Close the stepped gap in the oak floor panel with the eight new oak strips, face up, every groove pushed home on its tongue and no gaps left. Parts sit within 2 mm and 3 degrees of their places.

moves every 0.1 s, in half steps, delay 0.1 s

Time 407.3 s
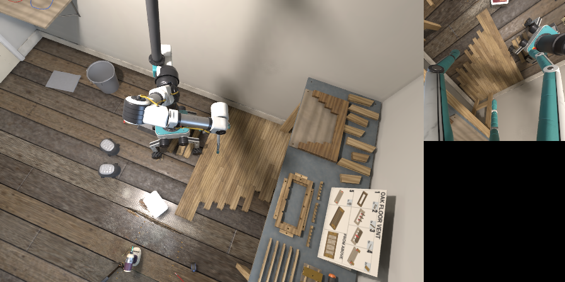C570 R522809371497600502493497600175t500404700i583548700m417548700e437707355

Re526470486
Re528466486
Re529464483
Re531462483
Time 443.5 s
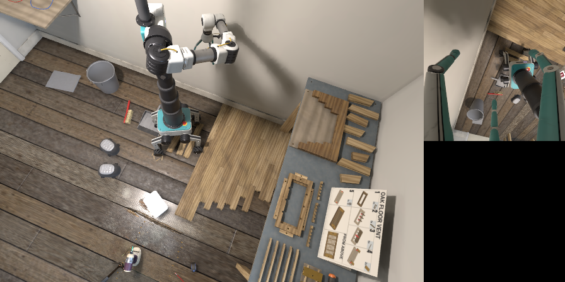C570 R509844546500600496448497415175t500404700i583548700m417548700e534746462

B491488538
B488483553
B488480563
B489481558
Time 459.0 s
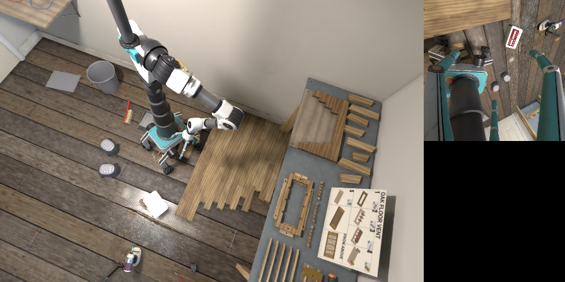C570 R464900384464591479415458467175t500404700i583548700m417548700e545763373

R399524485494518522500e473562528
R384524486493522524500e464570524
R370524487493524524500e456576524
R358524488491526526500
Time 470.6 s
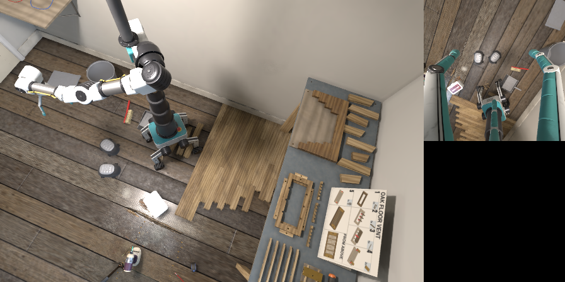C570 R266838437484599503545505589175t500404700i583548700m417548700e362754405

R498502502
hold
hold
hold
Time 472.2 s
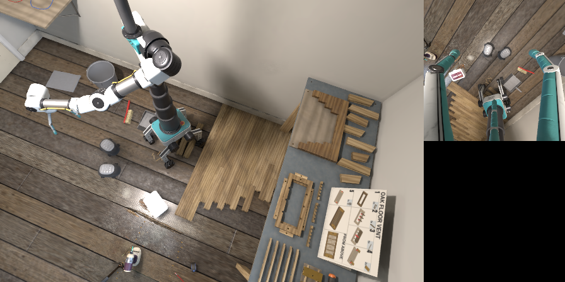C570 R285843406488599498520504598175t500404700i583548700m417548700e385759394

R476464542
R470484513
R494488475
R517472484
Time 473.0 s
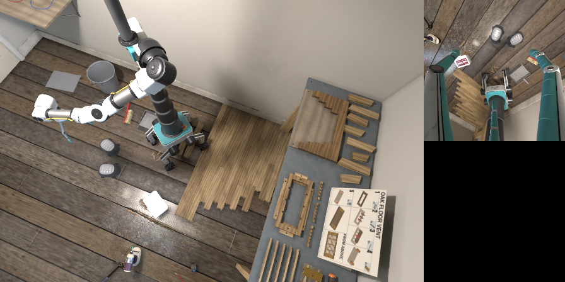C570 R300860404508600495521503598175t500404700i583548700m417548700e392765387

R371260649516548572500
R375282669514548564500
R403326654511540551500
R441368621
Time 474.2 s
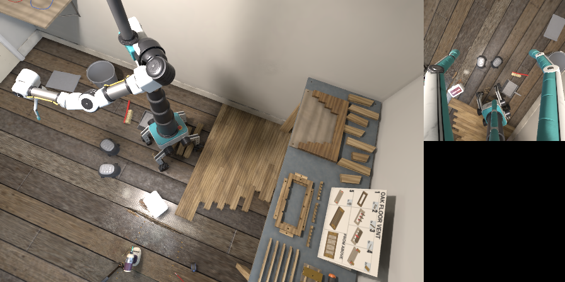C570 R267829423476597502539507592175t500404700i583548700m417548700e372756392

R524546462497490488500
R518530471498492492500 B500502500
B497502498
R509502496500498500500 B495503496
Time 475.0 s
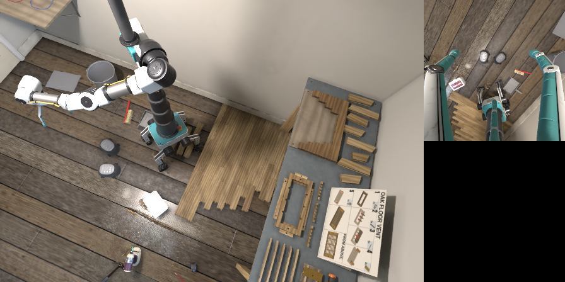C570 R269837418483599500534506594175t500404700i583548700m417548700e370754395

R510510443502490500500
R515520399504484499500
R519524363504478499500
R529528334504472499500
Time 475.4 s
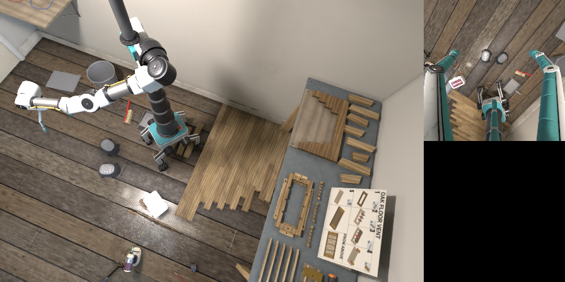C570 R270839408483599500528505596175t500404700i583548700m417548700e371755391

R541530303504466499500
R553530275504462499500
R569530254504458501500
R586526238503456503500
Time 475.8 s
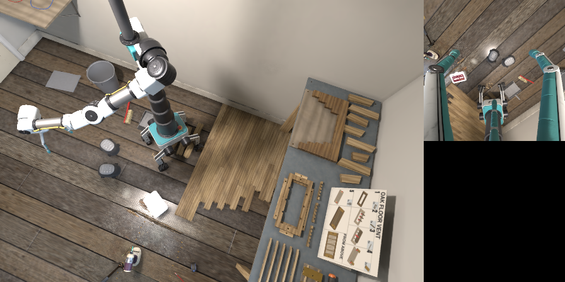C570 R276845373484599499508502600175t500404700i583548700m417548700e377757376

R604520227503452503500
R622514224501452504500
R637504228499450504500
R650496238497452507500
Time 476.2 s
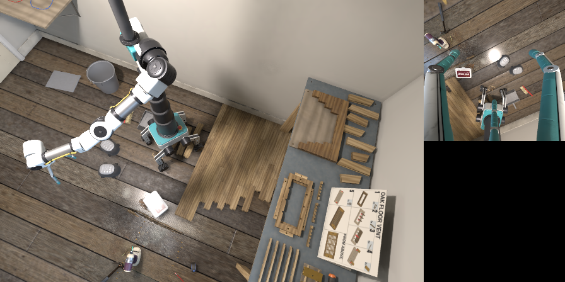C570 R293848326483599496480501598175t500404700i583548700m417548700e389757356

R659488252495452507500
R663480270495456507500
R660476293495458507500
R653472319495464507500
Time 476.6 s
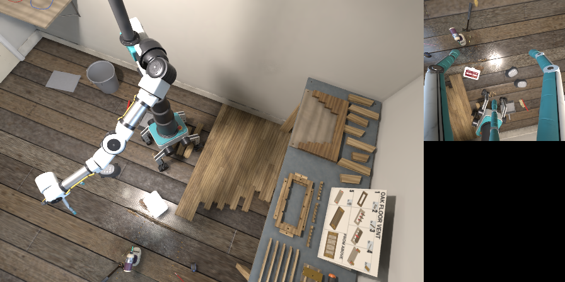C570 R319846283482598490454501589175t500404700i583548700m417548700e406755338

R639472349495468505500
R621472377495474505500
R594478408495478503500e546494478
R568484436495486503500
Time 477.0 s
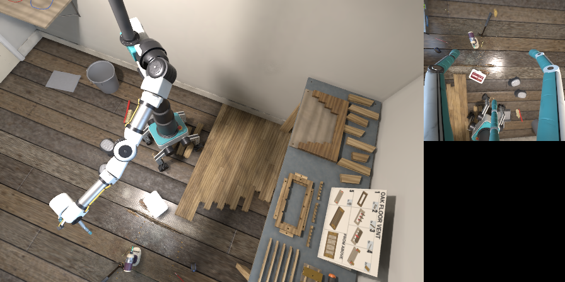C570 R341841257481597484438501579175t500404700i583548700m417548700e420752328

R541492464496492501500
hold
hold
hold
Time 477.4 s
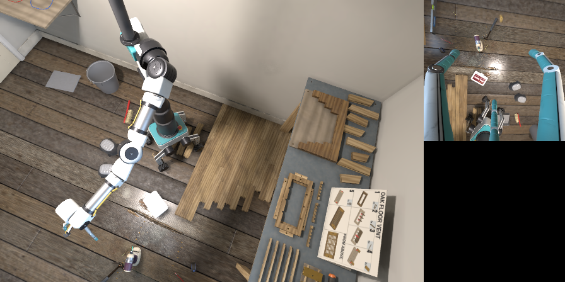C570 R348840250481596481434502575175t500404700i583548700m417548700e425752326

hold
hold
R504500501
R505500503
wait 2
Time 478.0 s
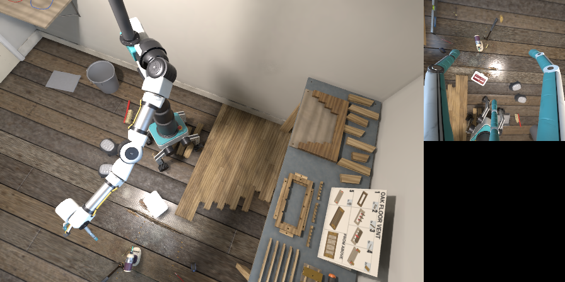C570 R349840250481596481434502575175t500404700i583548700m417548700e426752326

hold
hold
R497502505
R480504523502506500500
R450510552502514498500
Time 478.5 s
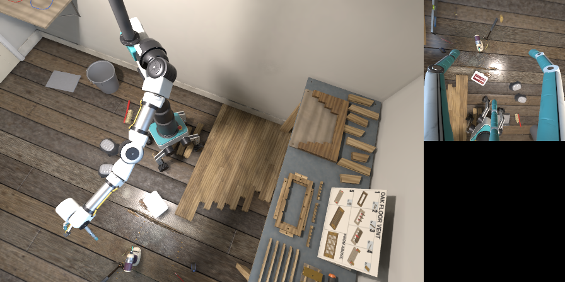C570 R349840250481596481434502575175t500404700i583548700m417548700e426752326

R414516593501524494500
R382522634500534492500
R357524679500544490500
R341526721500552490500
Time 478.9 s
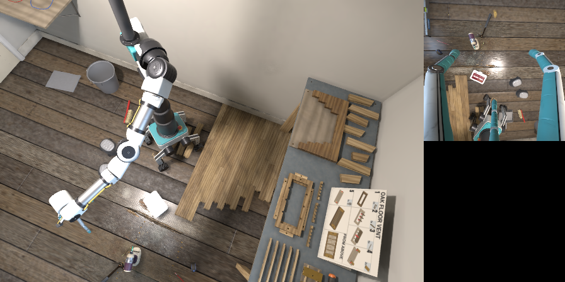C570 R336842264482597483444504583175t500404700i583548700m417548700e421755329

R333522766498560490500e400532577
R335518806498566490500e396534594
R349510842496572493500e392534605
R371498868495574495500e393530618
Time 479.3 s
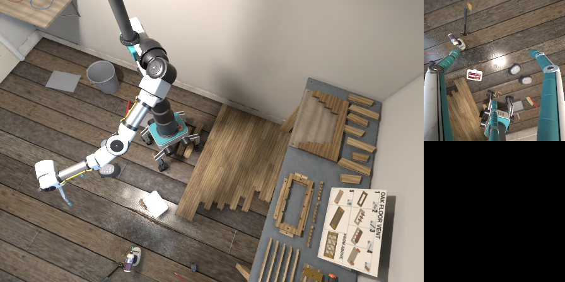C570 R308847307483598488475508596175t500404700i583548700m417548700e407760340

R400486884493576497500e397526629
R432476892494576499500e402522640
R466466888492576502500e411514644
R498456873493572504500e421508646
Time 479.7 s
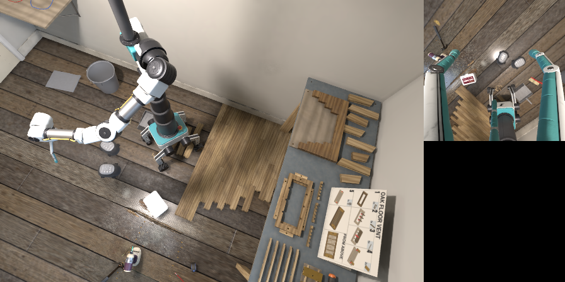C570 R288846372481598491519512597175t500404700i583548700m417548700e391766359

R527448848493568508500e432502640
R548444815494562510500e445500633
R562444773496556509500e457496622
R569446731496548509500e465494612
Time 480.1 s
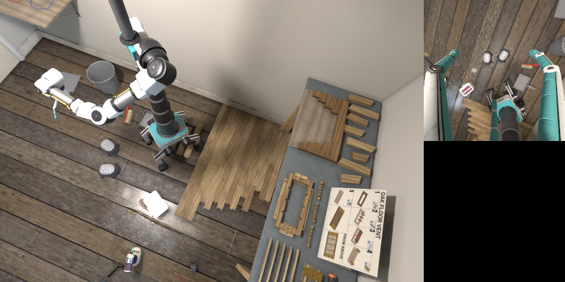C570 R290838434475597495556518581175t500404700i583548700m417548700e380767381

R567452684498538509500e474492596
R557462639498530509500e482494578
R542474591499520506500
R525486550500512502500
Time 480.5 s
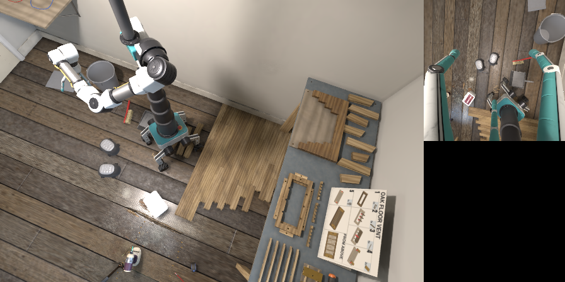C570 R300829470469595499573524564175t500404700i583548700m417548700e376767396

hold
R505498503
hold
R504498499
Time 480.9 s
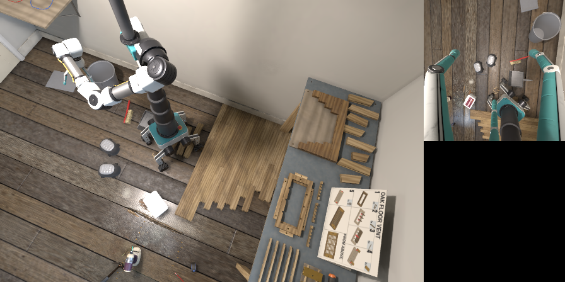C570 R303828477468595501576525560175t500404700i583548700m417548700e375766399

hold
hold
hold
R503496497
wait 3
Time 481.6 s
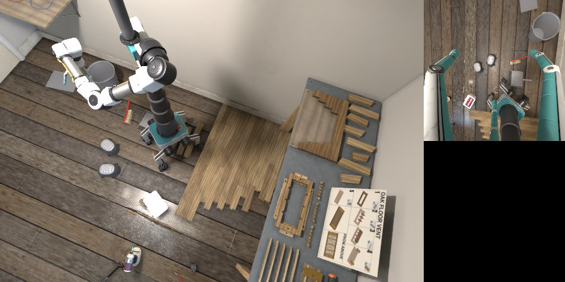C570 R303827477468595501576525560175t500404700i583548700m417548700e375766399

hold
R504500499 B499498507
B497495519
B495491533
B494487545
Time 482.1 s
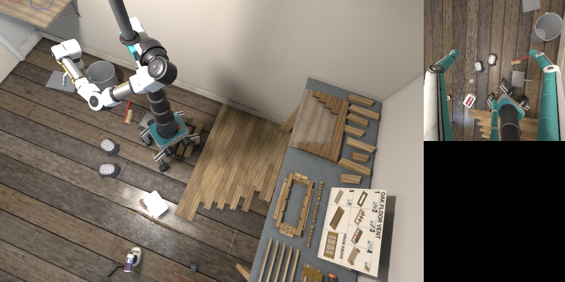C570 R302827472468595500574525562175t500404700i583548700m417548700e376766396

B492484557
B491481567
B490479574
B490478578
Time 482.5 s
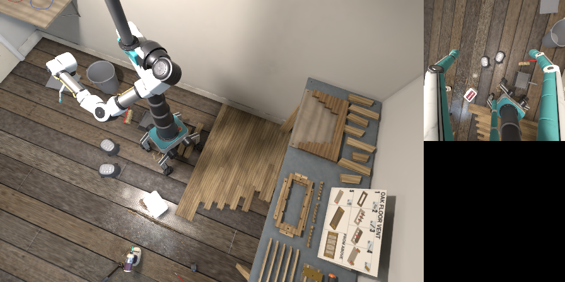C570 R301828443469595495563525574175t500404700i583548700m417548700e386767382

B490478580
B490478580
B490479577
B490481571
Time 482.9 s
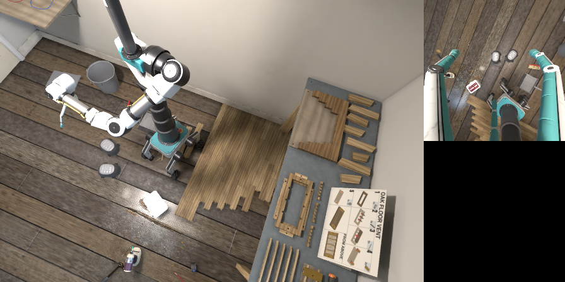C570 R309827404470595488544525586175t500404700i583548700m417548700e405767364

B491484563
R497500505 B493488553
B495492542
B496495528
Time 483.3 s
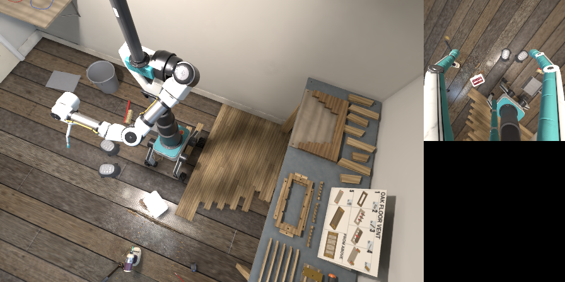C570 R321827376473595484529524592175t500404700i583548700m417548700e421766354

B498498514
hold
hold
hold
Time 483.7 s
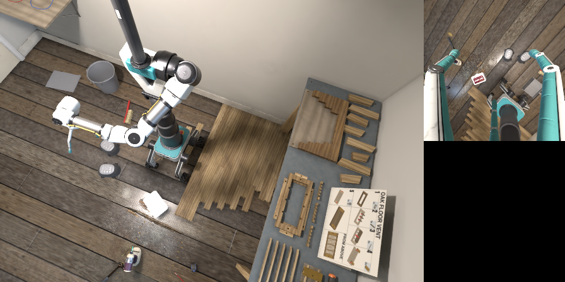C570 R322827371473595482526525593175t500404700i583548700m417548700e424766353

hold
hold
hold
hold
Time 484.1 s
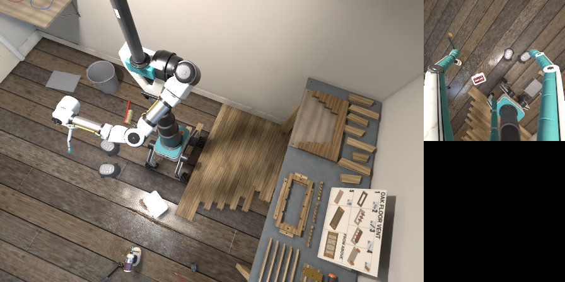C570 R322827372474595482526525593175t500404700i583548700m417548700e424766353

hold
B500497500
B500488500
B500477500
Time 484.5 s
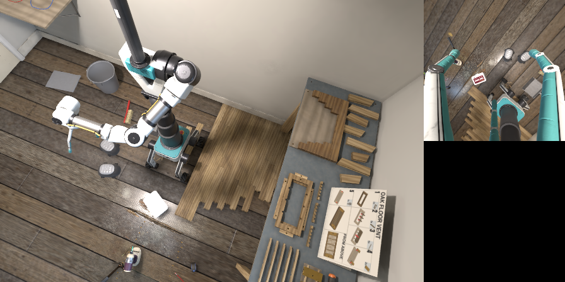C570 R322828371474595482526525593175t500404700i583548700m417548700e425766353

B500472500
B499474498
hold
hold
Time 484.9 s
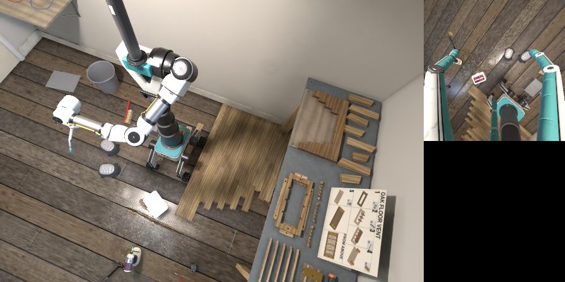C570 R323828373475595481526525593175t500404700i583548700m417548700e430767351

hold
hold
hold
hold
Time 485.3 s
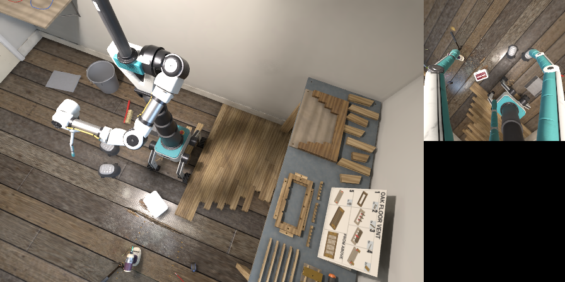C570 R327832364480596480522524594175t500404700i583548700m417548700e441768342

R519454549502518518500
R507444568501526522500
R498438576499530525500
R496442568501528522500
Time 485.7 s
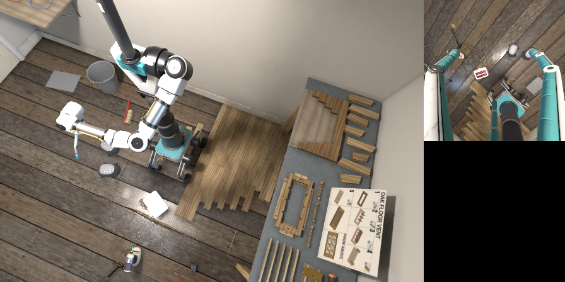C570 R331830365478596482522523595175t500404700i583548700m417548700e445769340

R503452553
R509462539499518515500
R506472536501514512500
B510499500
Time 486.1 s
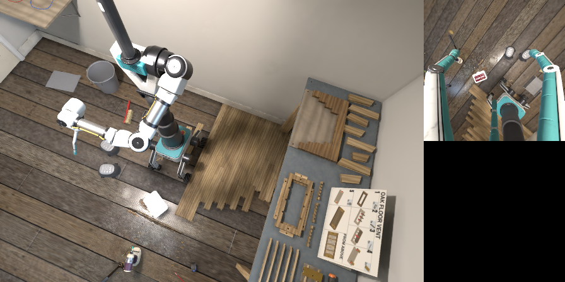C570 R330827369474595482526525593175t500404700i583548700m417548700e446769340

B526499500
R507468541 B542500501
B549501502
R507464541 B549501502
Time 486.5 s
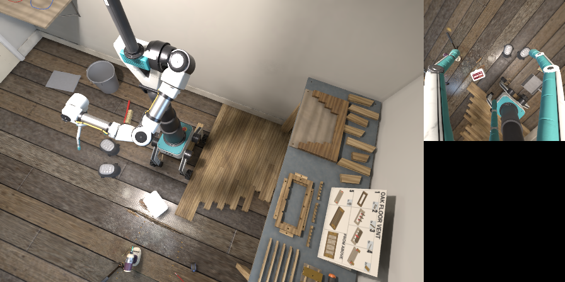C570 R334828379475595483525524594175t500404700i583548700m417548700e449769349

B541499502
R495476526 B525499500
R496480521
R498480521502510510500
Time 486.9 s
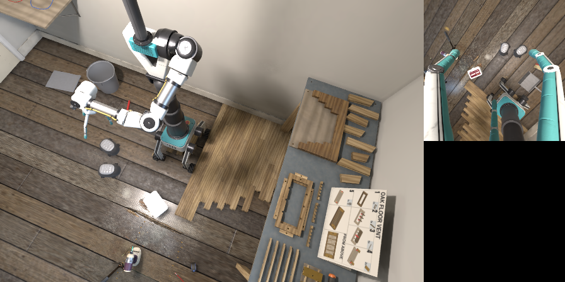C570 R339827393474595482525525594175t500404700i583548700m417548700e455769364

R506474525500512510500
hold
hold
hold
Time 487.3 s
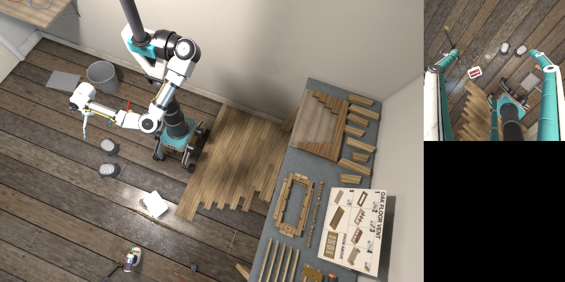C570 R338828392475595482525524594175t500404700i583548700m417548700e454769364

R507470531
hold
hold
B501498503
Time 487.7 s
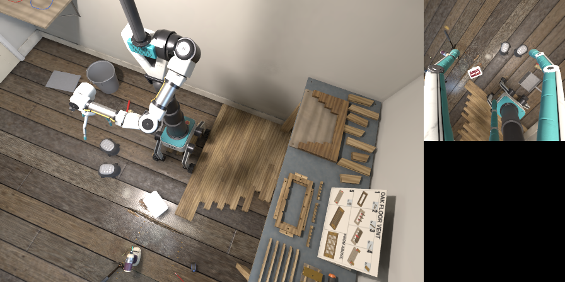C570 R339828392475595482525524594175t500404700i583548700m417548700e454769364

B503491514
R509472531 B507480530
R513472524 B511468547
R522474507 B514461558
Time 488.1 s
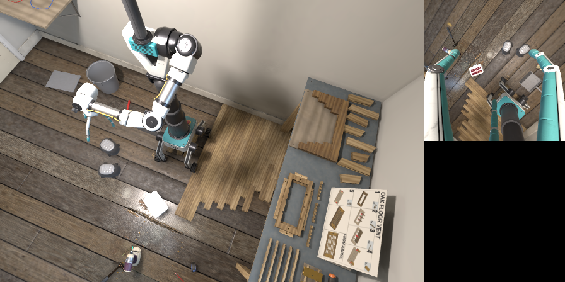C570 R345828388476595480520525595175t500404700i583548700m417548700e461769364

R529474502 B517458566
R529468518 B518458570
R522464536 B519456574
B519457573
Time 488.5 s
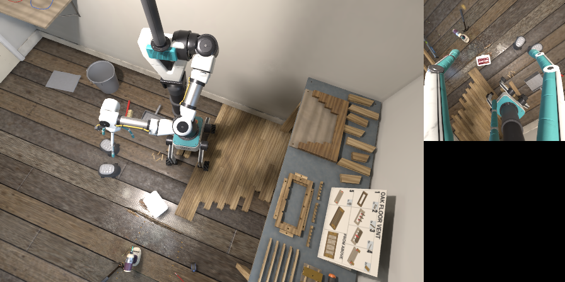C570 R382828365480595477500523597175t500404700i583548700m417548700e496769366

B518459567
R490474531 B514465557
R483474536 B510472543
R479474533 B506482528
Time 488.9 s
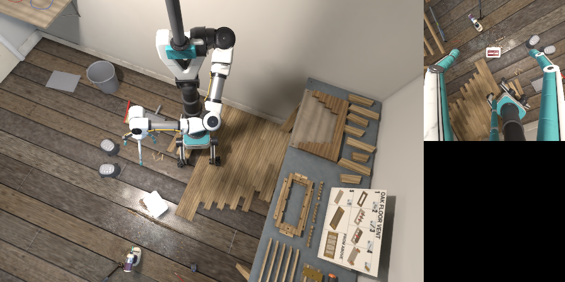C570 R416827353483595473484524596175t500404700i583548700m417548700e529769376

R470474533
R466474534
R464476532
R468476534
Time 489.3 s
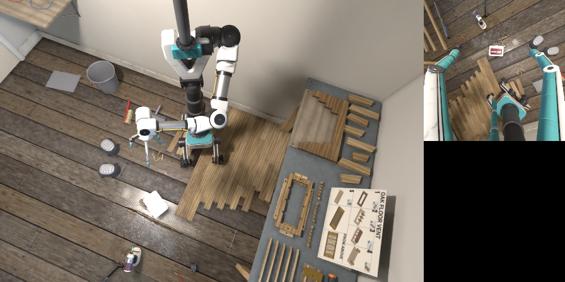C570 R421828352484595472481525595175t500404700i583548700m417548700e536769379

R477472534
R483470534
R487468536
R489468535
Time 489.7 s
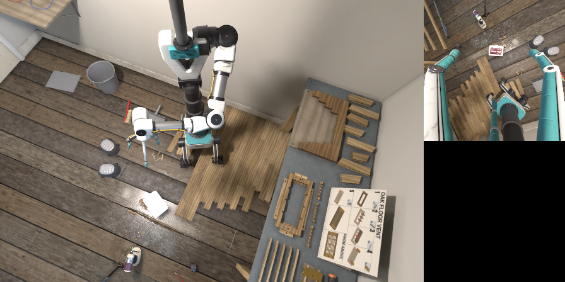C570 R419828352485595473480524595175t500404700i583548700m417548700e535769379

R491468535
hold
R491470533
R491470533
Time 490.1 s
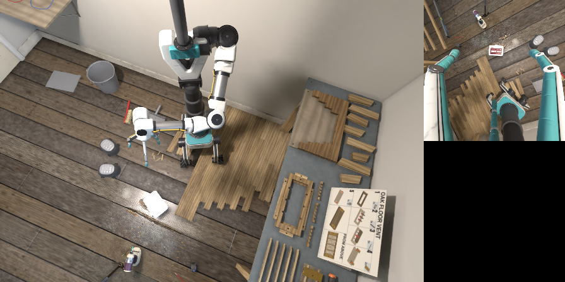C570 R419828352485595473480524595175t500404700i583548700m417548700e535769379

R489470533
B502498506
B506492521
B511486539
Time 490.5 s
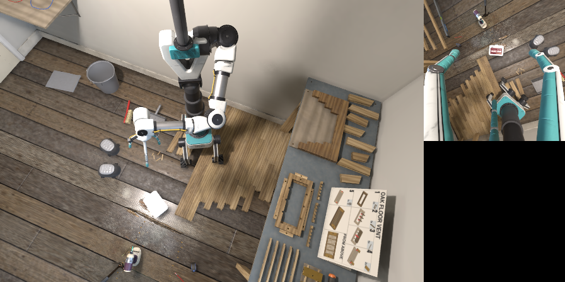C570 R421828352486595473479524595175t500404700i583548700m417548700e536769379

B514482550
R499464535 B514482550
B511486539
R494468530 B505493521
